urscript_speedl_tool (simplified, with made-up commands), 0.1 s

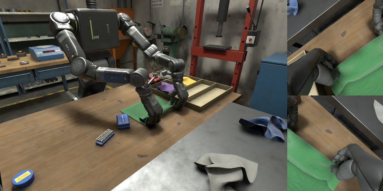R 33 445 699, -17 94 30, 75 33 -57, 3, tips 17 41 122, 21 60 126, 4 59 125, -13 55 122, -28 56 110. L 162 448 830, -31 94 16, -59 -33 74, 6, tips 16 -37 124, 22 -57 126, 4 -57 125, -12 -54 122, -28 -55 110. Base. Camera 1272, -1 42 91, 100 2 0

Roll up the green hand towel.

right: speedl(in_tool([0.004, 0.071, -0.032, -0.36, -0.02, -0.05]), a=5)
right: rq_move(255)
right: set_thumb([0.000, 0.000, 0.000])
right: set_index([0.000, 0.000, 0.000])
right: set_middle([0.000, 0.000, 0.000])
right: set_ring([0.000, 0.000, 0.000])
right: set_little([0.000, 0.000, 0.000])
left: speedl(in_tool([0.005, -0.058, -0.034, 0.41, -0.01, 0.06]), a=5)
left: rq_move(255)
left: set_thumb([0.000, 0.000, 0.000])
left: set_index([0.000, 0.000, 0.000])
left: set_middle([0.000, 0.000, 0.000])
left: set_ring([0.001, 0.011, 0.000])
left: set_little([0.000, 0.000, 0.000])
set_base([0.000, 0.000, 0.00])
